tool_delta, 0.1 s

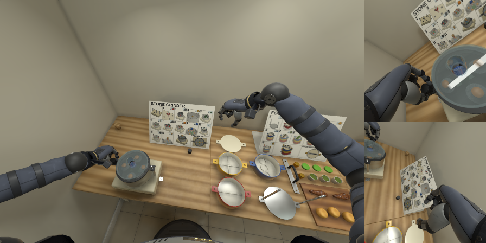R 200 456 402, 0 100 0, -71 0 70, 27, tips 14 18 124, 15 75 126, 6 44 74, -10 40 66, -22 39 60. L -352 654 310, 1 100 -1, -11 -1 -99, 5, tips 3 -31 125, 27 -58 125, 7 -44 70, -10 -42 62, -22 -40 56. Base. Head 0 49. Camera 833, 0 75 66, 100 0 0

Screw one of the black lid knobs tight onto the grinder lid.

R500501500500500500501t499499500i500500500m500500500r500500500l500500499 L499498501500500500501t495500499i504498500m500500500r500500500l500500500 B500500500 E499500
